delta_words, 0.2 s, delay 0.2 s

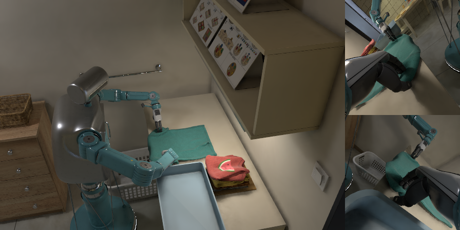R -81 1358 1328, -2 99 11, -14 -11 98, 35, tips 15 23 124, 21 72 125, 4 72 125. L -141 1360 1668, 3 99 -10, -28 11 96, 36, tips 15 -22 124, 21 -73 125, 4 -73 125. Base. Camera 1378, -2 60 80, 100 3 0

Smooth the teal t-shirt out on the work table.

R down 5 away 1 close 9t500503500i499499500m500497500 L down 4 close 26t501484497i500510498m500506499 B500500500
